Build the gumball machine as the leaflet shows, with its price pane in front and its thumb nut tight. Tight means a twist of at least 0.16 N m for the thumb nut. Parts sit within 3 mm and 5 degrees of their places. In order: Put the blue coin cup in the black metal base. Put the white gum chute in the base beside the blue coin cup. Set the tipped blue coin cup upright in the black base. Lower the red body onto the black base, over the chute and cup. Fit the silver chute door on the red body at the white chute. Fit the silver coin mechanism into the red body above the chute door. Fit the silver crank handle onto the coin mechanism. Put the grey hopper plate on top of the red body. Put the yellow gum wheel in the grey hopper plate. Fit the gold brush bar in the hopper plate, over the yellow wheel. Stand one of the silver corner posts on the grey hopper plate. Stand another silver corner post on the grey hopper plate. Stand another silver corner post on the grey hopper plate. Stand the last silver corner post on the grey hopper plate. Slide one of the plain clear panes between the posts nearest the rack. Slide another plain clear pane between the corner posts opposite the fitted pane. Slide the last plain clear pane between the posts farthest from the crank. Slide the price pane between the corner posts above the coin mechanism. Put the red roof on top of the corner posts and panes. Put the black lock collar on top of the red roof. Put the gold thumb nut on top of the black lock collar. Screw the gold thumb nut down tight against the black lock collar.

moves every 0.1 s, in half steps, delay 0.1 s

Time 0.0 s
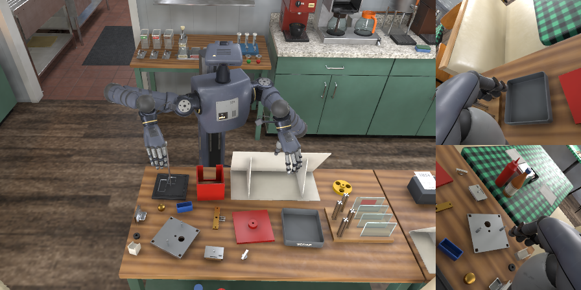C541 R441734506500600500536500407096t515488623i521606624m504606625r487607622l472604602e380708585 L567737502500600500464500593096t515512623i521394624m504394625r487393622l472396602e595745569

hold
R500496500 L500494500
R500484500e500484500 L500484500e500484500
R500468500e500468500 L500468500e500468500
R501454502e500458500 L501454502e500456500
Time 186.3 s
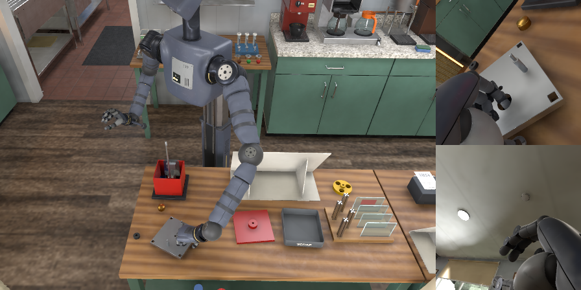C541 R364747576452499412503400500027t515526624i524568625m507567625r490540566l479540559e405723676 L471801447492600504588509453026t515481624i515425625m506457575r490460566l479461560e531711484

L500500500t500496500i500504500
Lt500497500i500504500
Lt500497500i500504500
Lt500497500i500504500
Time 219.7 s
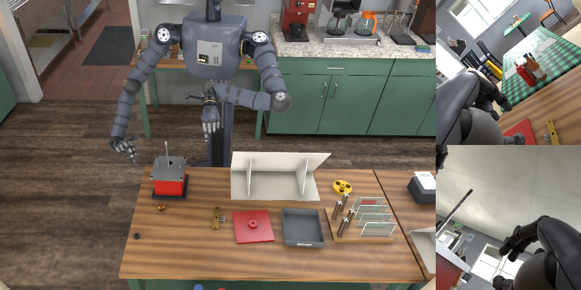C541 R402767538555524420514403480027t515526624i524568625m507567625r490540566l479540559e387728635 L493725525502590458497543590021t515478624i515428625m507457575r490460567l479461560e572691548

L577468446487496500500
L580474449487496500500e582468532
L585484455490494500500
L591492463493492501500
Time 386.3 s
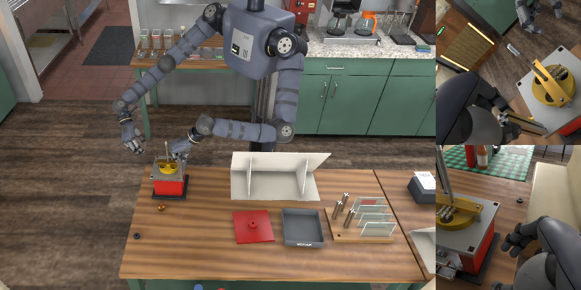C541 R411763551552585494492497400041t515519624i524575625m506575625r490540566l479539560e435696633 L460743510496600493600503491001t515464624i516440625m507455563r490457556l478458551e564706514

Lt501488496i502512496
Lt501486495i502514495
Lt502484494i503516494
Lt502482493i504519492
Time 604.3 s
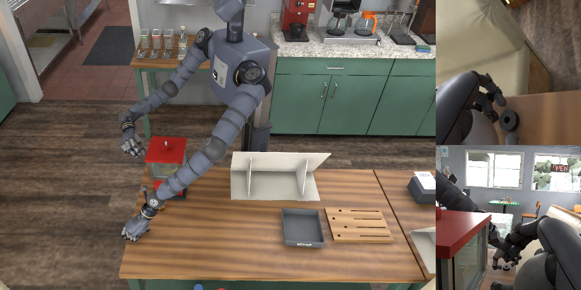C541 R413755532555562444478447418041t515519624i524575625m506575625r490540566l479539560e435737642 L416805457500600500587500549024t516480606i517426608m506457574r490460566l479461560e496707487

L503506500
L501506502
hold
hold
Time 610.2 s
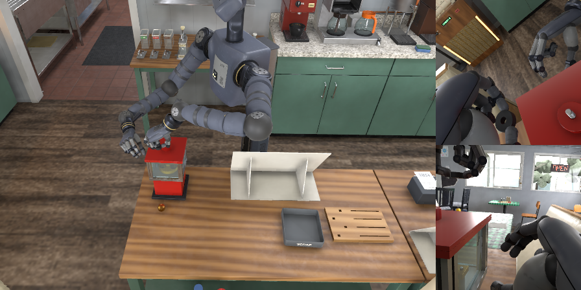C541 R413755532555562444478447418041t515519624i524575625m506575625r490540566l479539560e435736642 L440727514500600500600500500013t518473607i518435608m506455563r490458556l478459551e529664468

L513522567
L505522545t498497498r500499499
L502514522
L499504506
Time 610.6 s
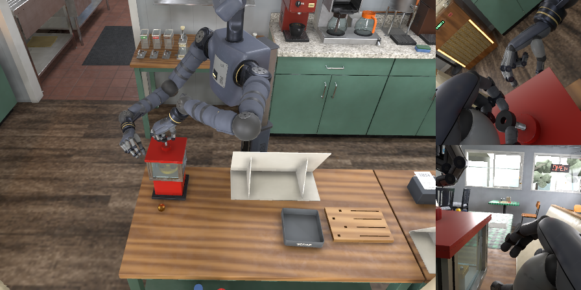C541 R413755532555562444478447418041t515519624i524575625m506575625r490540566l479539560e435736642 L443731527500600501600500500012t517472607i518435608m506455563r490458556l478459551e521666468

hold
hold
L506500501500500503500
L508502501
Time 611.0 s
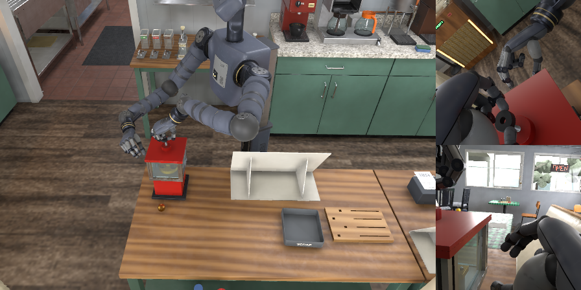C541 R413755532555562444478447418041t515519624i524575625m506575625r490540566l479539560e435736642 L443731527500600501600500500012t516472607i518435608m506455563r490457556l478459551e522667468

L508504501501502504500
L507504499499500506500
hold
hold
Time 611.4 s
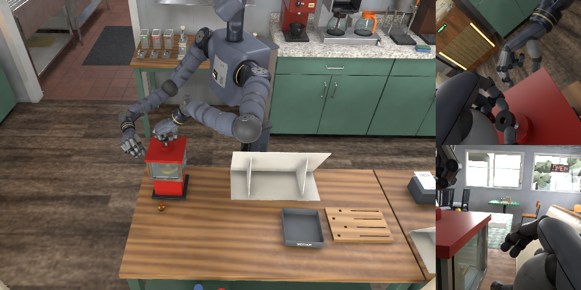C541 R413755532555562444478447418041t515519624i524575625m506575625r490540566l479539560e435736642 L444732527496600500600504500012t516472607i518435608m506455563r490457556l478459551e524668468

Lt501498499
hold
hold
L502500499
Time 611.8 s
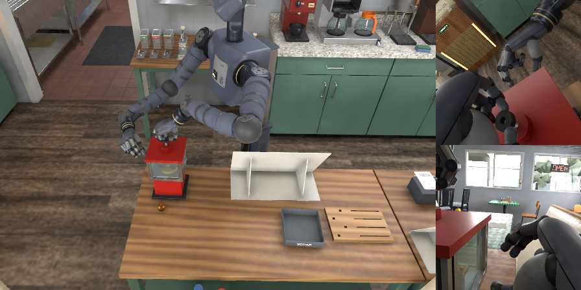C541 R413755532555562444478447418041t515519624i524575625m506575625r490540566l479539560e435736642 L444732527496600500600504500012t517473607i518435608m506455563r490457556l478459551e524668468

L500500497
L499502498
L498504501
L500506503
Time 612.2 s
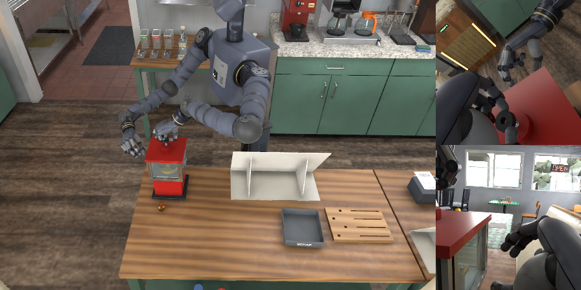C541 R413755532555562444478447418041t515519624i524575625m506575625r490540566l479539560e435736642 L444733527496600500600504500012t517473607i518435608m506455563r490457556l478459551e524668468

hold
L500502500
hold
hold
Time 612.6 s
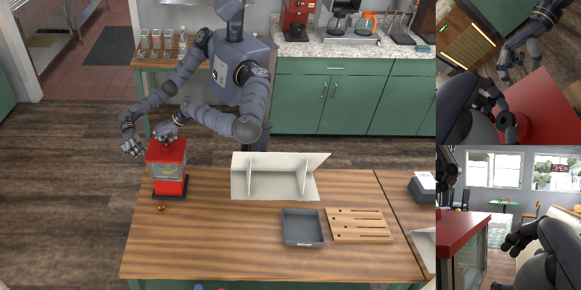C541 R413755532555562444478447418041t515519624i524575625m506575625r490540566l479539560e435736642 L444733527496600500600504500012t517473607i518435608m506455563r490457556l478459551e524669468

hold
L500502500
L500506500
L502510499
L502510499
L502512499
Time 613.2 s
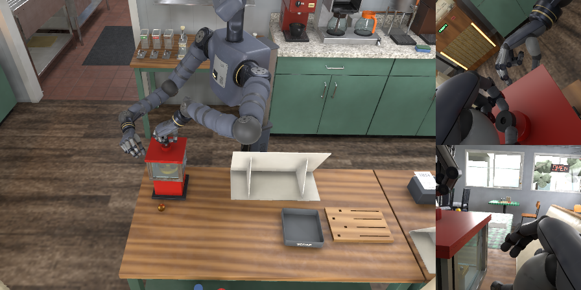C541 R413755532555562444478447418041t515519624i524575625m506575625r490540566l479539560e435736642 L444735527496600500600504499012t517473607i518435608m506455563r490457556l478459551e524670468

L502512499
L502510499
L502510499
L500508500
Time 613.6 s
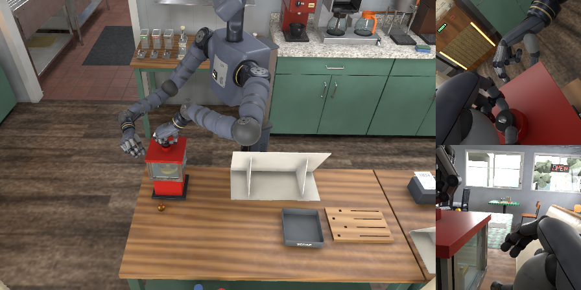C541 R413755532555562444478447418041t515519624i524575625m506575625r490540566l479539560e435736642 L444737527496600500600504499012t517472607i518435608m506455563r490457556l478459551e523671468

L501508502
hold
L502504499
hold
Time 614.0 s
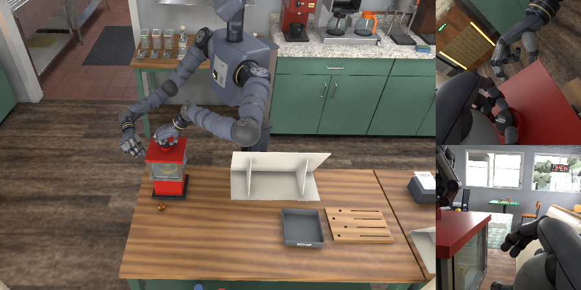C541 R413755532555562444478447418041t515519624i524575625m506575625r490540566l479539560e435736642 L444738527496600500600504499012t517472607i518435608m506455563r490457556l478459551e523672468

hold
Lt499499499i500503498
Lt500500501i500501500
Lt500502500i500499500
Lt500504500i500497500
Lt500505501i500496500
Lt499509501i499490500m500501503r500501502l500501502
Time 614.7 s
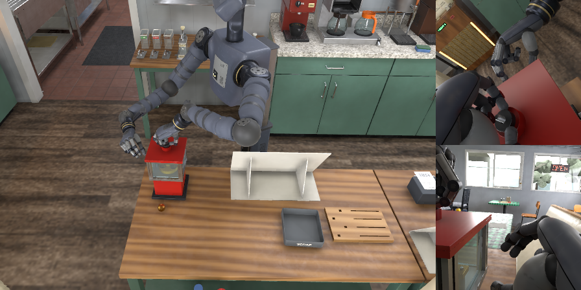C541 R413755532555562444478447418041t515519624i524575625m506575625r490540566l479539560e435736642 L444739527496600500600504499015t517474606i518434608m506455563r490457556l478459551e523672468

Lt498510502i498490500m500500506r500502506l500501504
Lt498509501m500502507r500501505l500501503
Lt499503500i499499500m500500506r500501503l501501505
Lt500498499m500500506r500500502l501501504
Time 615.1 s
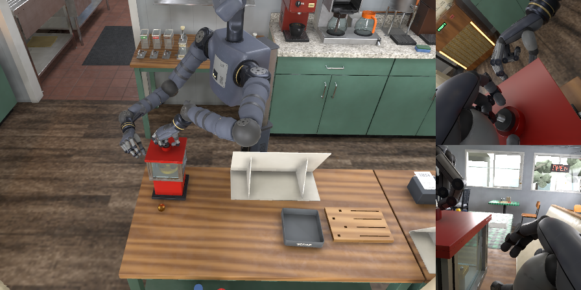C541 R413755532555562444478447418041t515519624i524575625m506575625r490540566l479539560e435736642 L444739527496600500600504500029t515484607i516424608m506457568r490459561l478460555e523672468

Lt501497499i500502500m500499507r500500502l501501504
Lm500499507r500500502l500500502
Lr500500502
Lm500499505r500500502l500500501
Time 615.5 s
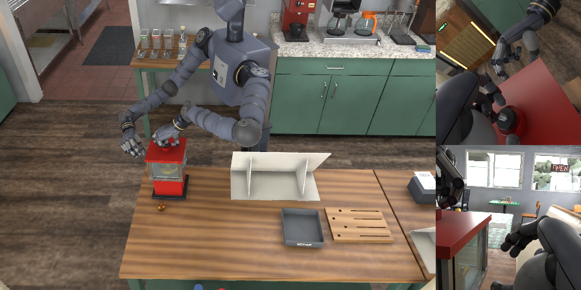C541 R413755532555562445478447418041t515519624i524575625m506575625r490540566l479539560e435736642 L444738526496600500600504500025t516481606i516425608m506457573r490459563l479461559e524672468

Lm500499503r500500502
L501488504r500500502e500486500
L503466503
L497446497500504497500
